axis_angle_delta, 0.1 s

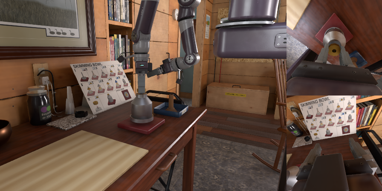R 513 -188 972, 93 0 -37, 0 -100 0, 94. L 453 39 932, 0 0 -100, 57 -82 0, 36. Base. Camera 12 752 1103, 50 -83 -23, -86 -52 -1

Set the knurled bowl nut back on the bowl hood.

right position: 0.0 0.0 0.0
left position: 0.0 -0.1 0.0; rotation: -0.01 0.09 -1.00 0.6; gripper: 2.6
base: 0.0 0.0 0.0
